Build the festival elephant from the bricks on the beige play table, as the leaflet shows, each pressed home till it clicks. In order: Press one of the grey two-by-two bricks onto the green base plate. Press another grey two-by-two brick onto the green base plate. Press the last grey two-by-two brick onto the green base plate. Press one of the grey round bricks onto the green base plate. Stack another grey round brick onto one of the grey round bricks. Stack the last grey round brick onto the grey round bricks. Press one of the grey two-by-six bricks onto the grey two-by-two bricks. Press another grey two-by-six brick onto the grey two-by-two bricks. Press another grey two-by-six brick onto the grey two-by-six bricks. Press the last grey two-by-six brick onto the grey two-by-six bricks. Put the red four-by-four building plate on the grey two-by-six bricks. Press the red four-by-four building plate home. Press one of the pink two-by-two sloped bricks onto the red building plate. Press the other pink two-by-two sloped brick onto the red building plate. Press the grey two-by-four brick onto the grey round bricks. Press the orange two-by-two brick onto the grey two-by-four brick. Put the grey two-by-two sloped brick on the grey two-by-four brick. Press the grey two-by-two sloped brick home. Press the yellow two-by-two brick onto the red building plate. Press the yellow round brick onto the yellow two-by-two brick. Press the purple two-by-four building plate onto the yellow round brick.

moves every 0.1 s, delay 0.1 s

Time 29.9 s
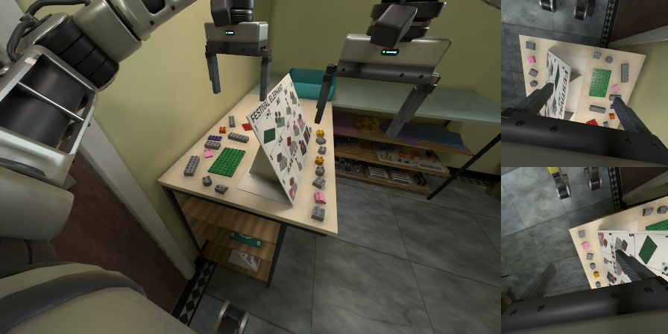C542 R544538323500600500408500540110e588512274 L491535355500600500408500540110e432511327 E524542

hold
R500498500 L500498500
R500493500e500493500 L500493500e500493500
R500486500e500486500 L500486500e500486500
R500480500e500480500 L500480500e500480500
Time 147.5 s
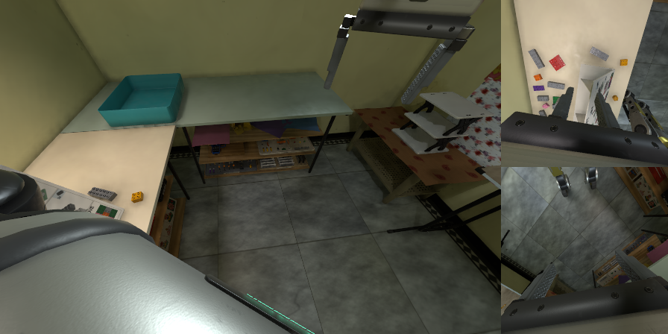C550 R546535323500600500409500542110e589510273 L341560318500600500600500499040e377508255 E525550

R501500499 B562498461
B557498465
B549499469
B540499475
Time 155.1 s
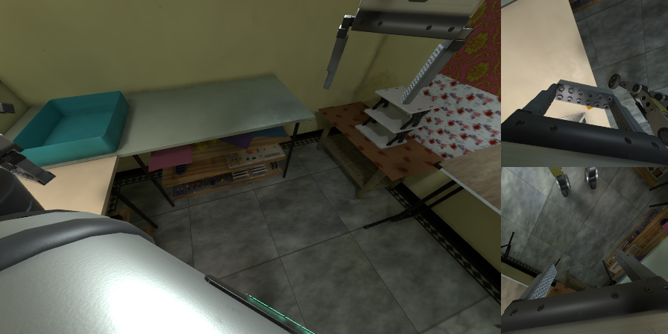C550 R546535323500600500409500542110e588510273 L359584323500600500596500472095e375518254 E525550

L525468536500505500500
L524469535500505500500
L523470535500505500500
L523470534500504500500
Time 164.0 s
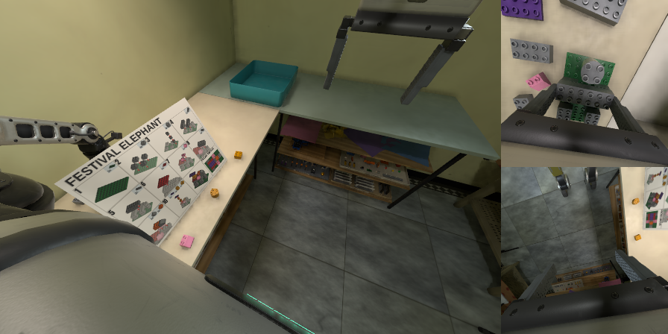C550 R546535324500600500409500542110e588510274 L375633350500600501593500462095e382532294 E525550

L500502500
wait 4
L500502500
hold
hold
hold
L500500499499500501500
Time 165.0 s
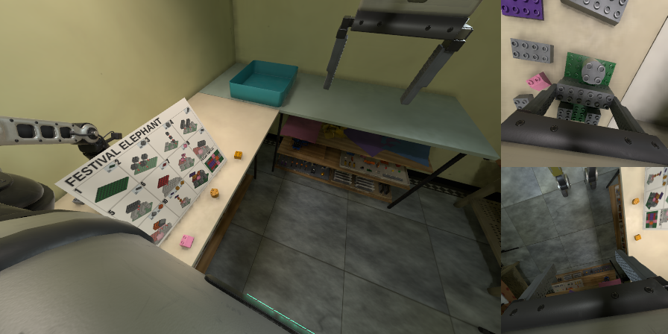C550 R546535324500600500409500542110e588510274 L375633350500600501593500462095e382532294 E525550

L500499499
hold
L500499500
L500500500
hold
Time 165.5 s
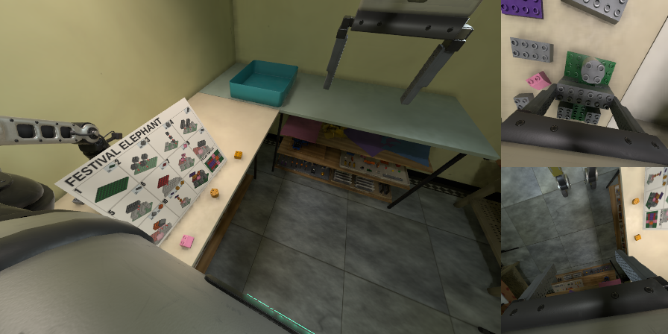C550 R546535324500600500409500542110e588510274 L375633349499600500593501462095e382532294 E525550

L500501500
L500501499
hold
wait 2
L500501500500500499500
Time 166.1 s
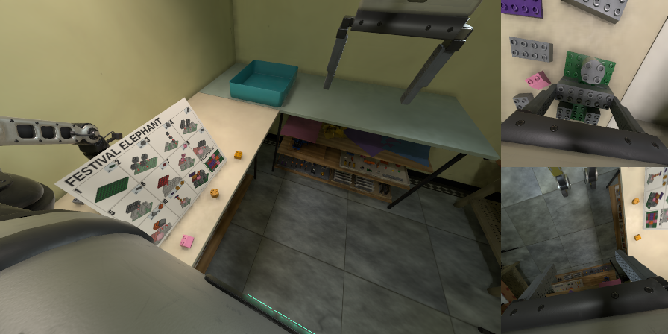C550 R546535324500600500409500542110e588510274 L375633349499600500593501462095e382532294 E525550

L500501500501500499500
hold
L501503500
L501508500
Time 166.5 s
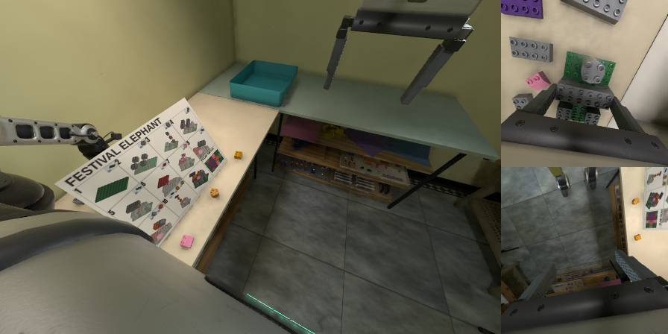C550 R546535324500600500409500542110e588510274 L375633349500600501593500462095e382532294 E525550

L501513499
L501514499
hold
hold
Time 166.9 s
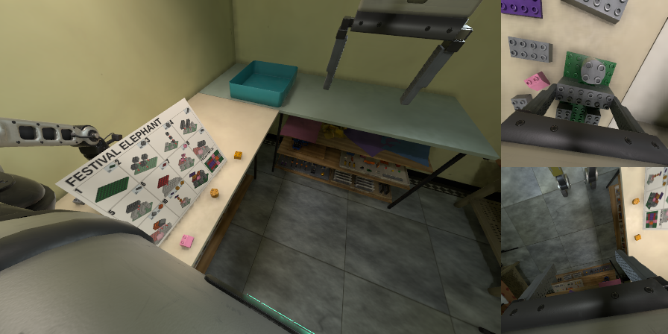C550 R546535324500600500409500542110e588510274 L375634350500600501593500462095e382533295 E525550

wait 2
L501506500
L501503500499500500514
L501502500499500500510
hold
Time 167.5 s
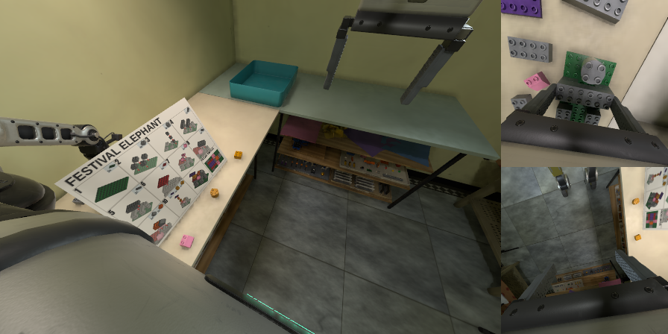C550 R546535324500600500409500542110e588510274 L376634349500600500593500462104e382532294 E525550

hold
L500497500
L500489501
L500479502
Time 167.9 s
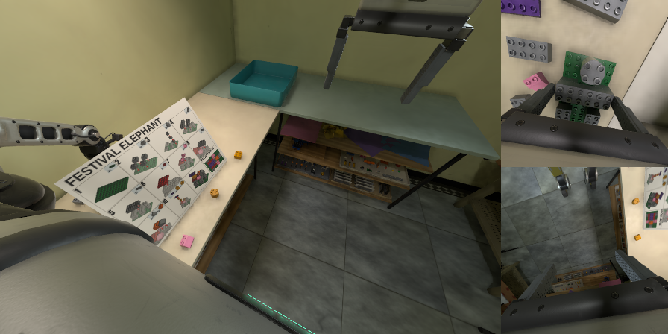C550 R546535324500600500409500542110e588510274 L376633349500600500593500462105e382532294 E525550

L497474500
L492475496500498500460
L481484492500495500460
L469495487500491500463e496496491
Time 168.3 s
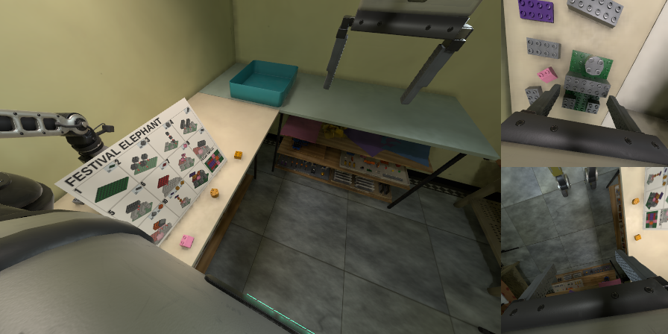C550 R546535324500600500409500542110e588510274 L372623348500600501594500465064e379527289 E525550

L458504483500487500500e496501493
L455507483500485500500
L456506484500486500500
L461506484500488500500
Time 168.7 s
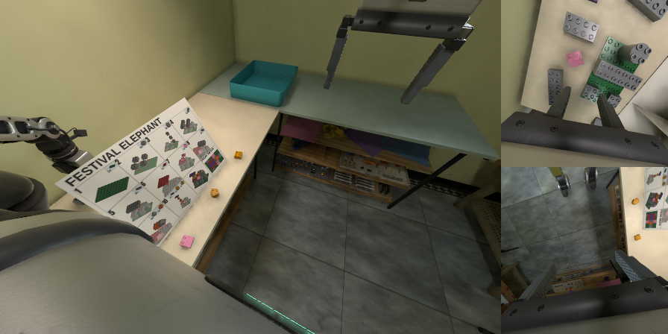C550 R546535324500600500409500542110e588510274 L354625341500600500599500485050e379528288 E525550

L469507487500492500500
L477509491
L487510496
L495509499500500501500
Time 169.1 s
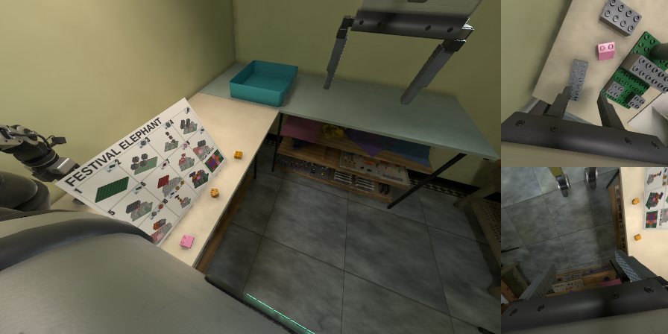C550 R546535324500600500409500542110e588510274 L344629337500600500600500492050e381531291 E525550

L499506500
hold
hold
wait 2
L494503503500501500500
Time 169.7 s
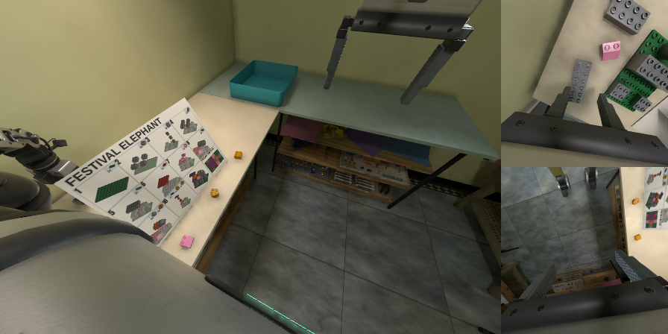C550 R546535324500600500409500542110e588510274 L343630337500600500600500492050e381532292 E525550

L488507505
L491512505500502500500
L497516503
L499518501500500500500
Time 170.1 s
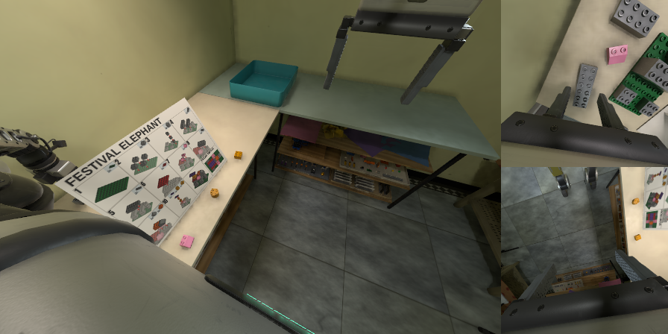C550 R546535324500600500409500542110e588510273 L340634338500600500599500490050e385540298 E525550

L499519501
L500514501
L501508500
hold
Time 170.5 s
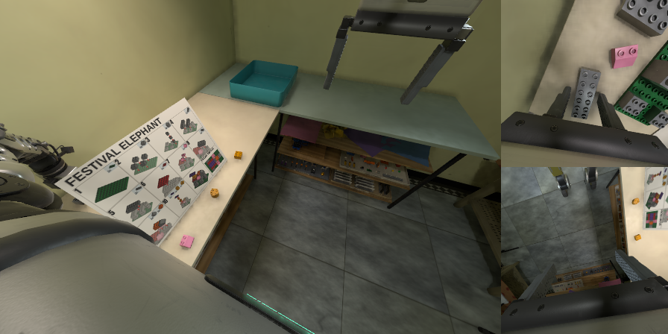C550 R546535324500600500409500542110e588510273 L340640339500600500600500490050e388547300 E525550

hold
hold
L500500500500500500460
L500500500500500500460
L500500500500500500460
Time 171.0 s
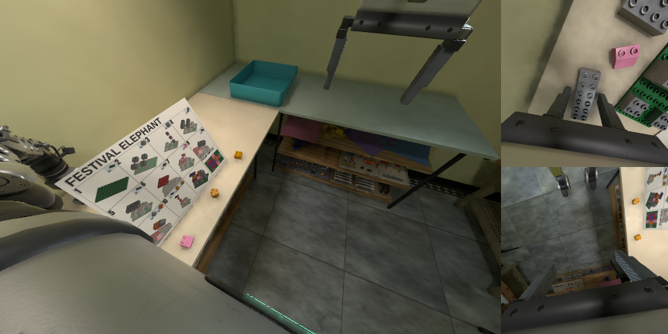C550 R546535324500600500409500542110e588510274 L340641339500600500600500490033e388547300 E525550

L500500500500500500490
L500500500500500500490
L500500500500500500490
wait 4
L499488500
L500477499
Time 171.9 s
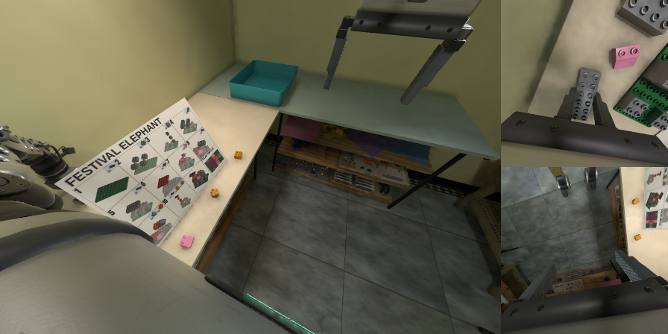C550 R546535324500600500409500542110e588510274 L340640339500600500600500490031e387545300 E525550

L504474498500496500500
L511480498500491500500
L513486498500487500500
L513490498500484500500
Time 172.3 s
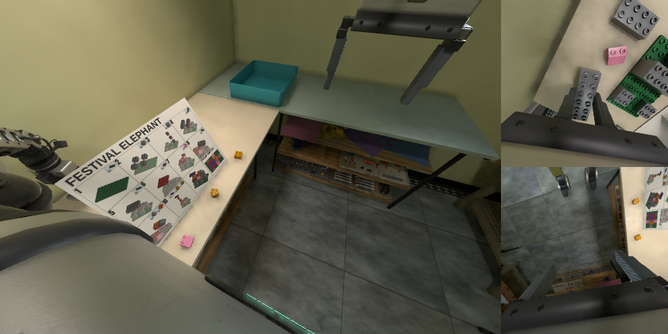C550 R546535324500600500409500542110e588510274 L343631338500600500600500499031e381533293 E525550

L512493498500482499500
L511494499500481499500
L511494499499481500500
L511494499499482500500
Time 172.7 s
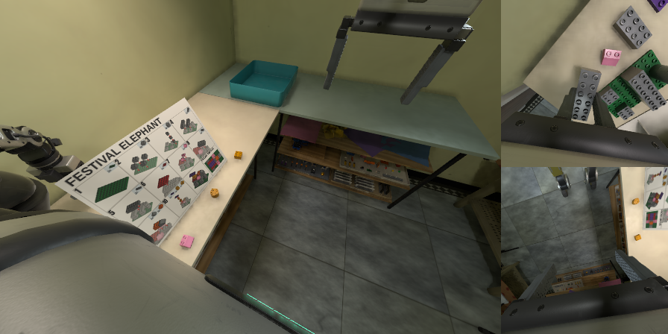C550 R546535324500600500409500542110e588510274 L348628337500600500597500525031e379529289 E525550

L512494499500482500500
L512494499500481500500
L512494499500481500500
L512494498500482499500
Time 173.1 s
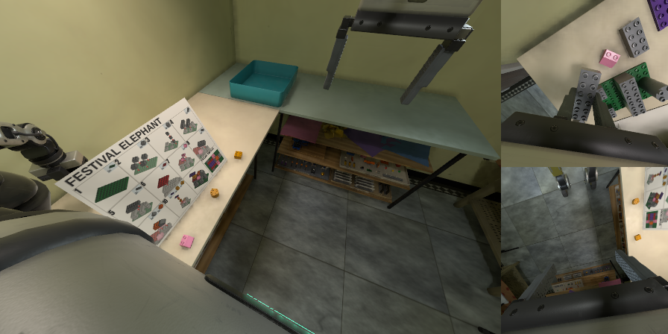C550 R546535324500600500409500542110e588510274 L353625337500600500586501550031e378525286 E525550

L513494498500482499500e497495491
L513494499500481500500e497497491
L513494499500481500500e498495492
L511494498500482500500
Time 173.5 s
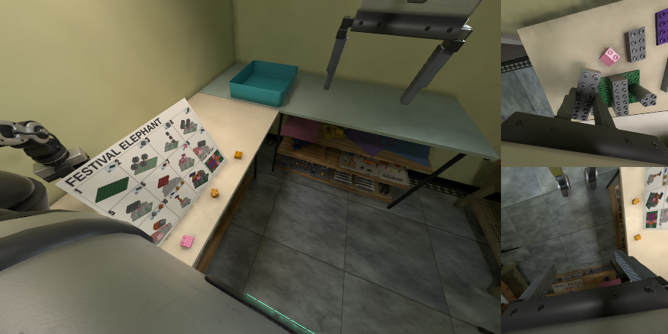C550 R546535324500600500409500542110e588510274 L358622336500600500570500572031e377523282 E525550

L511494499500482500500
L511494500500482500500
L513494499500483500500
L514495498500486500500
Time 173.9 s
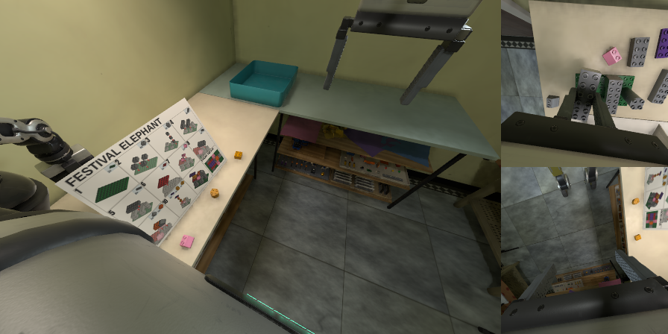C550 R546536324500600500409500542110e588510274 L363620336500600500549500587031e377521280 E525550

L516496499500491500500
L517498500500495499500
L511503499
L504507499
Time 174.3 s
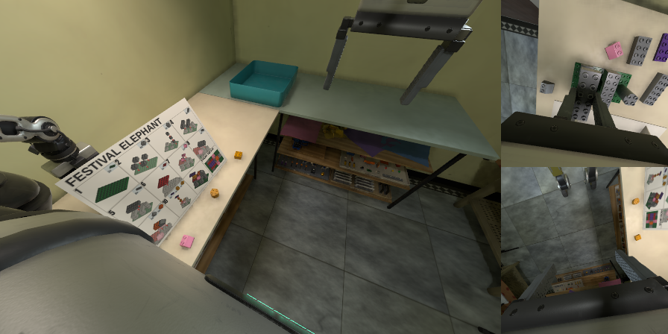C550 R546536324500600500409500542110e588510274 L369619336500600500537500593031e377519279 E525550

L501506500
hold
hold
hold
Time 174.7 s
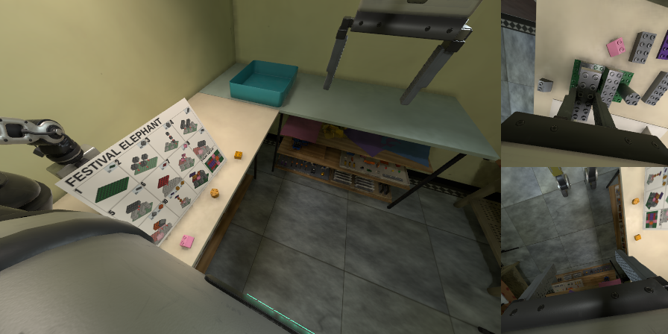C550 R546536324500600500409500542110e588510274 L370621335500600500538500593031e377520280 E525550

hold
L499512498
L499523496500500501500
L499528496
L499526498
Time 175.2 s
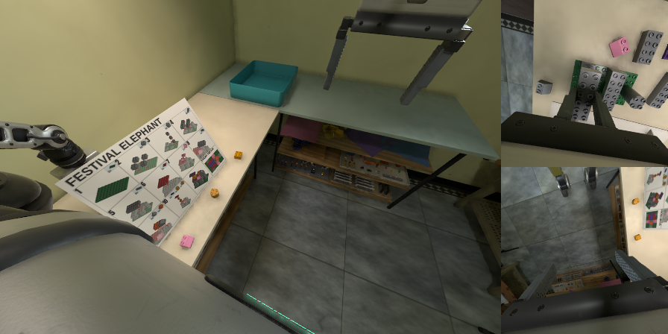C550 R546536324500600500409500542110e588510274 L370627334500600500538500593031e378523283 E525550

L500517499
L501508500
L500502500
L500501500
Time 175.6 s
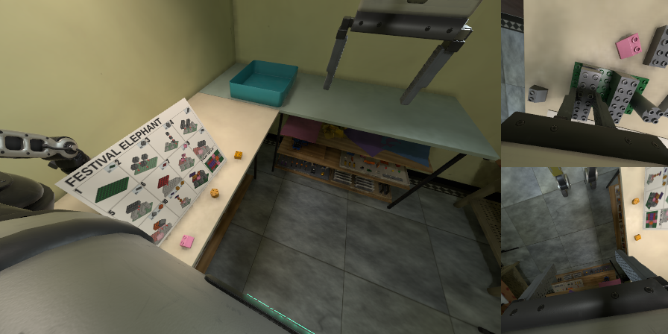C550 R546536324500600500409500542110e588510274 L370633334499600500538500593031e378525286 E525550

L500501500
L500501500
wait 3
L499500500499500500500
L499499501
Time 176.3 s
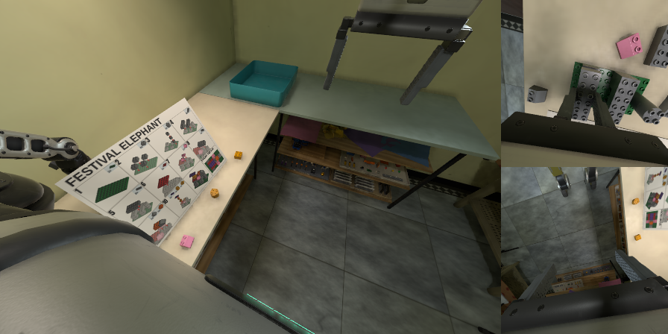C550 R546536324500600500409500542110e588510274 L370633334500600500538500593031e378525286 E525550

L499500502
hold
L500501501
L500502501
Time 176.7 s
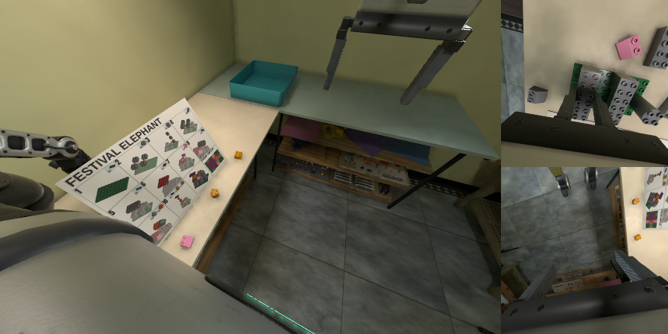C550 R546536324500600500409500542110e588510274 L369633335499600499538501593031e379526286 E525550

hold
hold
L499502500
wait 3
L500507500
L500512500
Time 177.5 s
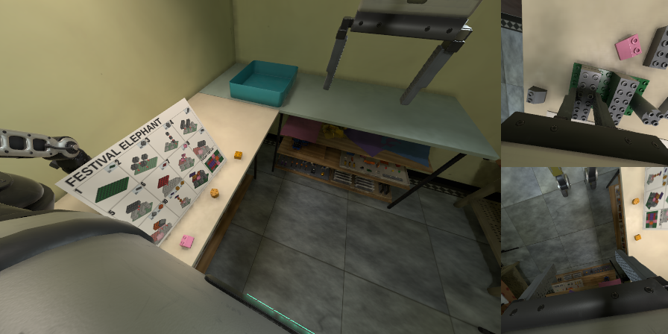C550 R546536324500600500409500542110e588510274 L369634335500600500538501593031e379526287 E525550

L499512500
L499511500500500500500
hold
hold
hold
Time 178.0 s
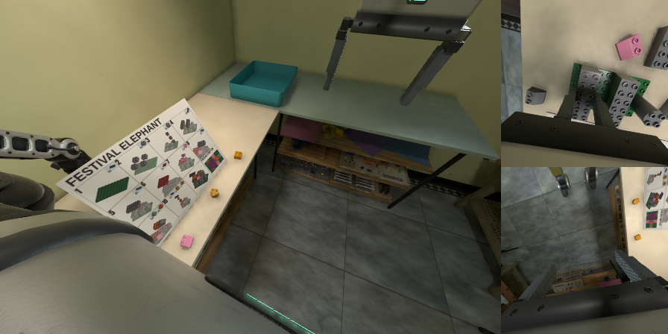C550 R546536324500600500409500542110e588511274 L369634335500600500537500593031e378527288 E525550

L500505500
L500501500500500500514
L501500500500500500510
hold
hold
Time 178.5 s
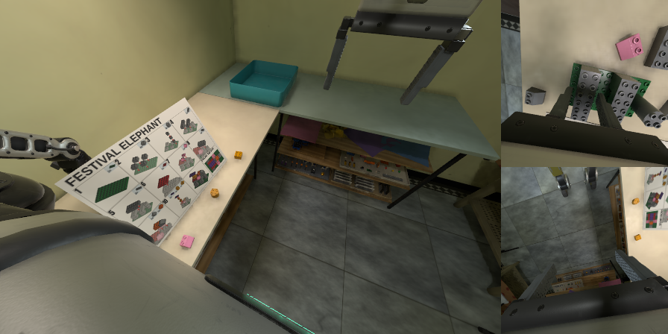C550 R546535323500600500409500542110e588510273 L370634335500600500538500593045e379526287 E525550

hold
L499500500500500500506
hold
hold
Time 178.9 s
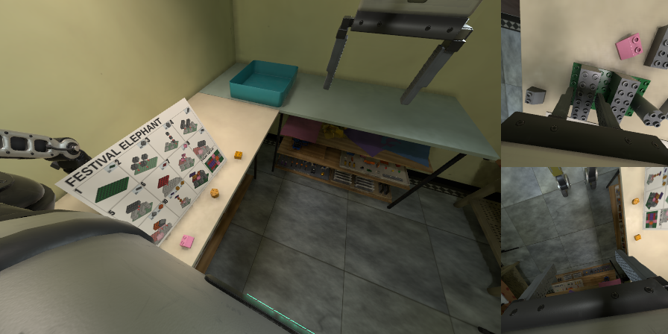C550 R546535324500600500409500542110e588510274 L369634335499600500538500593041e379526287 E525550

L500499500
L500491500
L500482500
L500474500
L500471501
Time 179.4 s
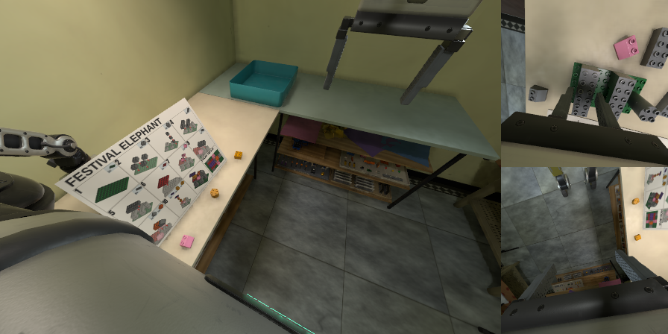C550 R546536324500600500409500542110e588510274 L369629335499600500537500593041e378522284 E525550

L500475501e497490485
L500481501e498494490
L501490500e499497495
Le499501497
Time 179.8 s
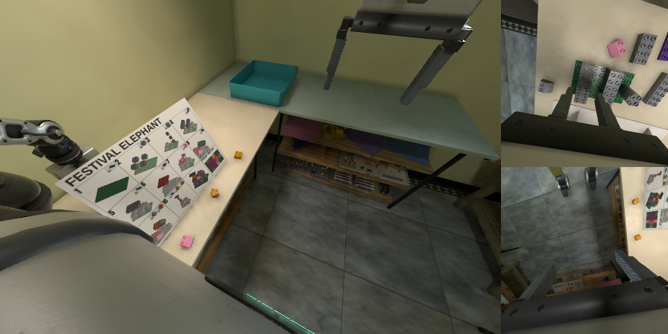C550 R546535324500600500409500542110e588510274 L369619335499600500537500593041e377519279 E525550

L500500500
hold
hold
B504500500
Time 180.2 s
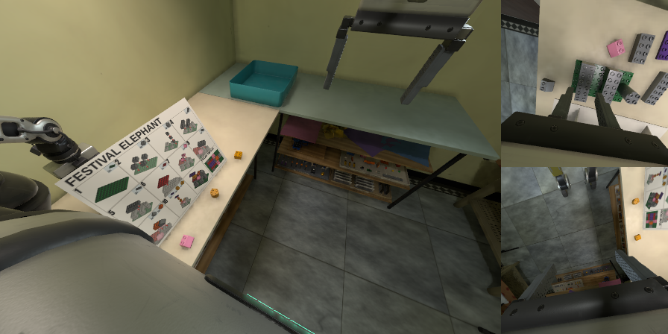C550 R546535324500600500409500542110e588510274 L369619335499600500538500593041e377519279 E525550

B512500501
B521500502
B529500503
B537500503
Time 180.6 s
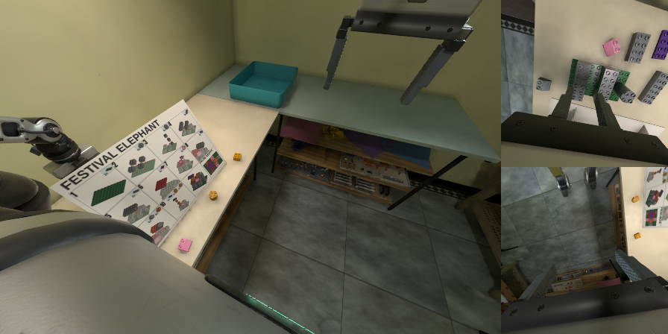C550 R546535324500600500409500542110e589510275 L369619335500600500538500593041e377519280 E525550

B544500504
B551500505
B556500505
B561501505
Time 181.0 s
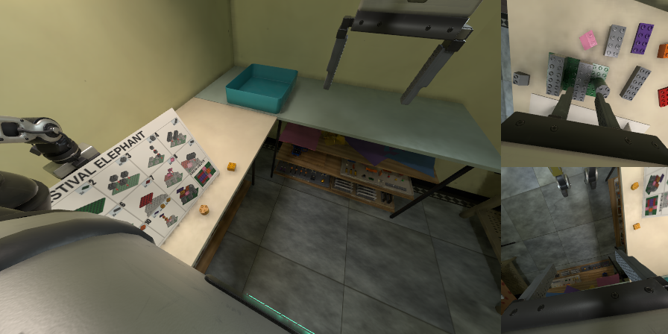C550 R546535324500600500409500542110e590510277 L369619335500600500538500593041e378519281 E525550

B565501506
B569500507
B571500507
B572500507
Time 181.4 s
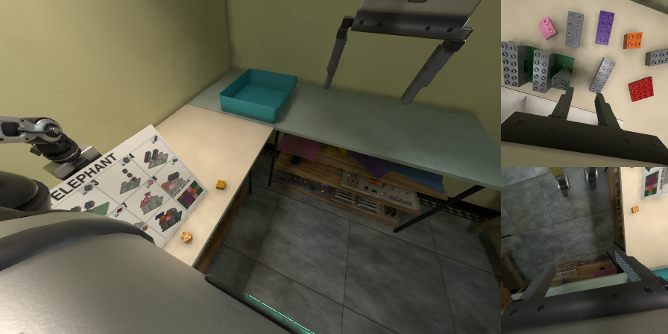C550 R546535324500600500409500542110e590510277 L369619335500600500538500593041e378519282 E525550

B572501506
B571501506
B569501506
B566500507
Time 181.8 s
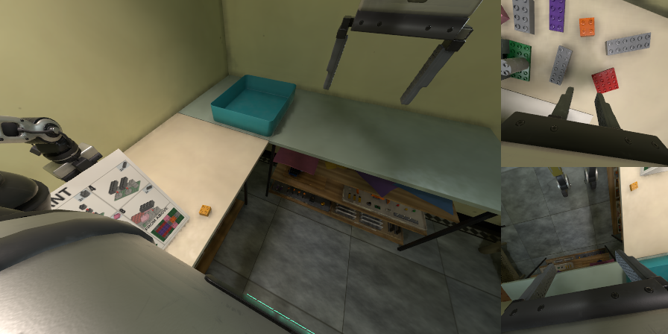C550 R546535324500600500409500542110e590510277 L369619335499600500538500593041e378519282 E525550

B563500506
B558500505
B552500505
B545500505
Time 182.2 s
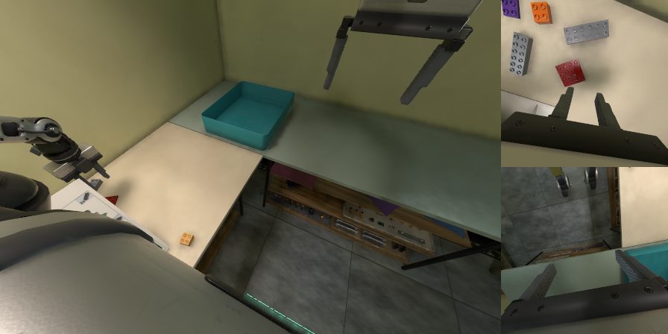C550 R546536323500600500409500542110e589510276 L369619335499600500538501593041e378519280 E525550

B538500504
B530500502
B522500502
B514500501
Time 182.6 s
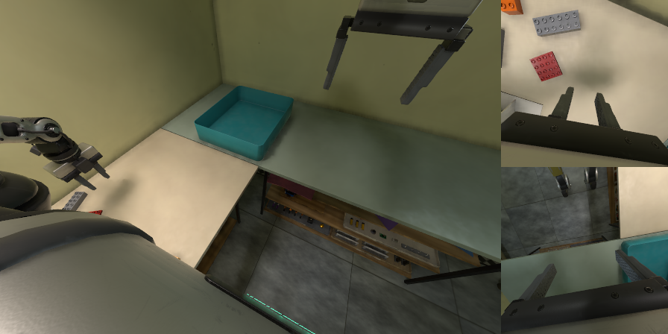C550 R546536323500600500409500542110e588510274 L369619335499600500538501593041e377519279 E525550

hold
hold
hold
hold
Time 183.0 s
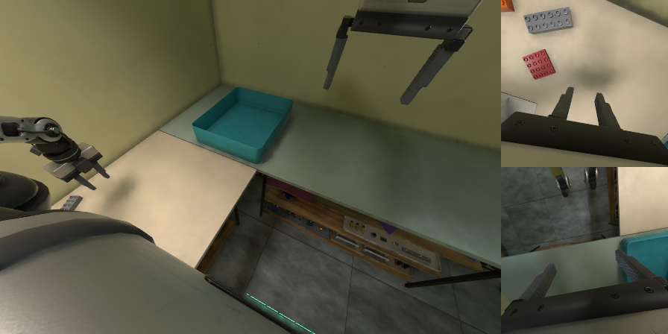C550 R546535324500600500409500542110e588510274 L369619335499600500538500593041e377519279 E525550

hold
L492502498500504500510
L484503495500508500500
L482504493500513500500
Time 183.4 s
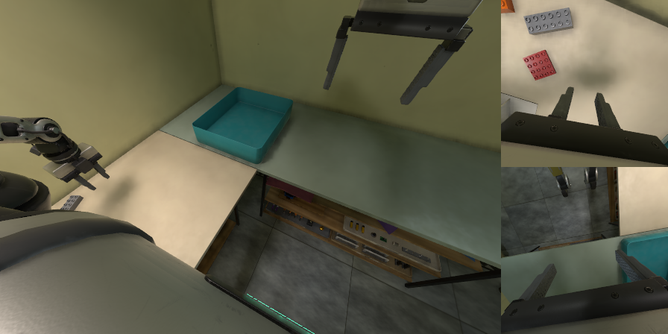C550 R546535324500600500409500542110e588510274 L367619334499600500541500591051e377520279 E525550

L484504493500516500500
L484503493500518500500
L483503493500519500500
L483504494500519500500
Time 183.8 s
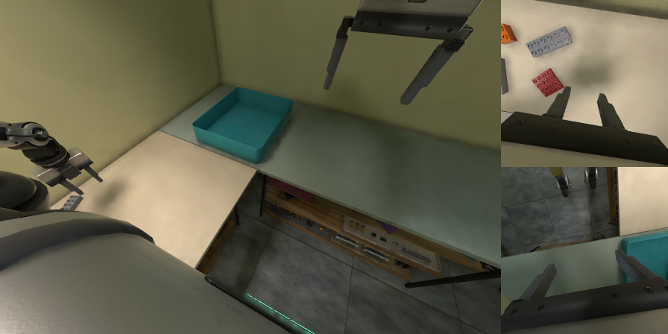C550 R546535324500600500409500542110e588510274 L360621331500600500561500579051e376520278 E525550

L484504496500519500500
L485503495500519500500
L485503494500519500500
L485503495500519500500
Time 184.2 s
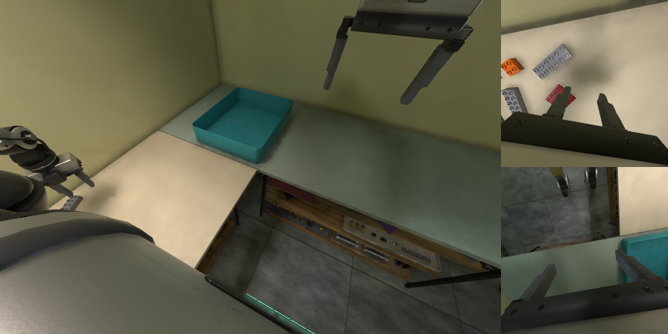C550 R546535324500600500409500542110e588510274 L353622329500600500581500559051e376522278 E525550

L484503495500519500500
L484503494500519500500
L485502493500519500500
L485503494500519500500
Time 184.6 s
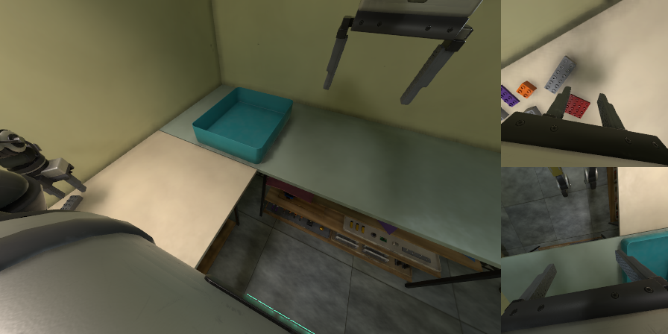C550 R546535324500600500409500542110e588510274 L347624327500600500594500534051e376524279 E525550

L485504494500519500500e499509499
L484505493500518500500e500508501
L482506491500516500500e501507503
L481509491500511500500
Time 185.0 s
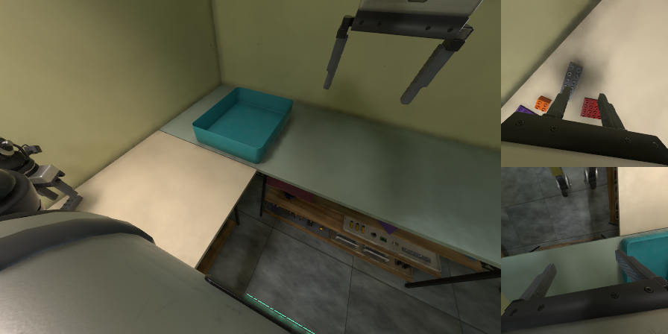C550 R546535324500600500409500542110e588510274 L340625324500600500600500508051e376527280 E525550

L482511493500506500500
L488511497500503500500
L495509500
L499505500500500501500
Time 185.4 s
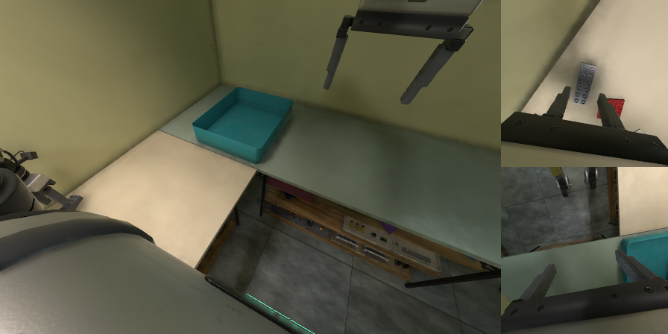C550 R546535324500600500409500542110e588510274 L334630321501600500600499499051e378531285 E525550

hold
hold
L500500500
hold
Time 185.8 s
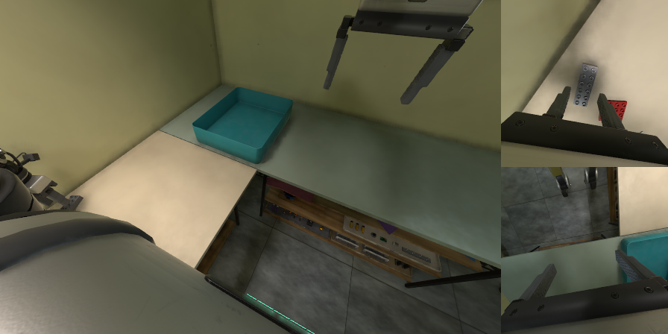C550 R546535324500600500409500542110e588510274 L334631321500600500600500499051e378531285 E525550

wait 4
L499500499
hold
hold
hold
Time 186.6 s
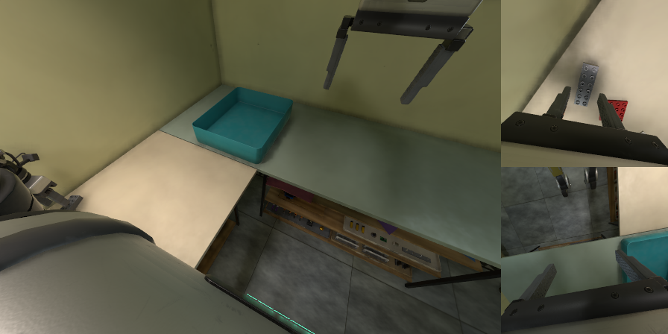C550 R546535324500600500409500542110e588510274 L333631321500600500600500499051e378531285 E525550

L501510501e506505515
L501518502e512512528
L499521502e514518529
L498519501
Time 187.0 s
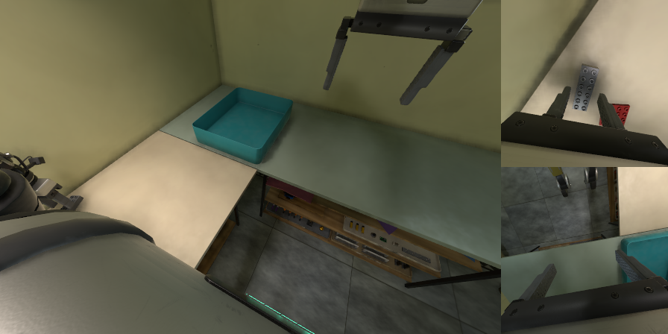C550 R546536324500600500409500542110e588510273 L334637322500600500600500499051e382536294 E525550

L499514500501500500500
L500507500
L500502500
hold
